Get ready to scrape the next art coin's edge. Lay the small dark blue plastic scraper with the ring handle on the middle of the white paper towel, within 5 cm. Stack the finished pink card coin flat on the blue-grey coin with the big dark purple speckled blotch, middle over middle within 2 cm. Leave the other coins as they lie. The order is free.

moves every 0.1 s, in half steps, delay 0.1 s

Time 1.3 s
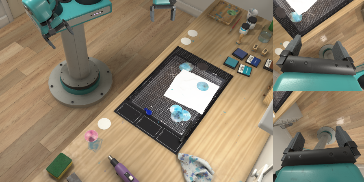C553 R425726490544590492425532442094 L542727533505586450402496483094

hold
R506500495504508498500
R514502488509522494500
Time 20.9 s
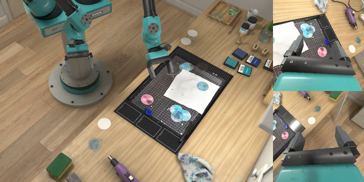C553 R440738457515558420402500481093 L539752454535551422410496457079

R403466503500512500500 L469566435507480498500
R403468503498512499500 L466568445509482502500
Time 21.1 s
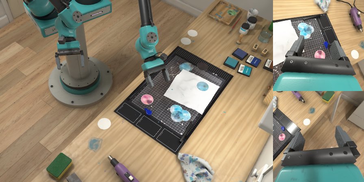C553 R430734458512558420401500485093 L535760447541553426414498450079

R406468503498512499500 L463566453510484503500
R414472502500510500500 L463556463510488503500
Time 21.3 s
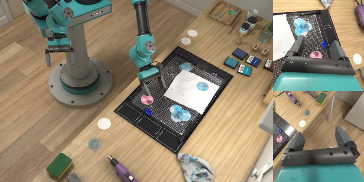C553 R422732458510558419401500488093 L532765443544556430416498446079

R426476503499508502500 L467548474510492503497
R442480502499506502500 L476532482508496503500
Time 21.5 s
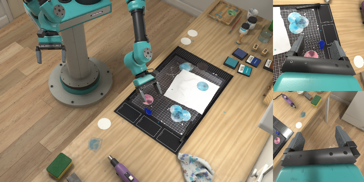C553 R412728458507557418400500491093 L528771440546560434418500443076

R456486502500504500500 L484522488505498504500
R474492501 L492510494
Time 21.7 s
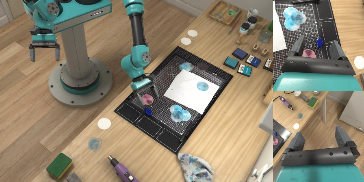C553 R408727459506557418400500493093 L526773439545561436418500442076

hold
hold
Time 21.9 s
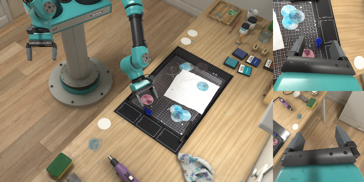C553 R407727459506557418400500493093 L526773439545561435418500442076

L500500500
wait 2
L505512486500500500496
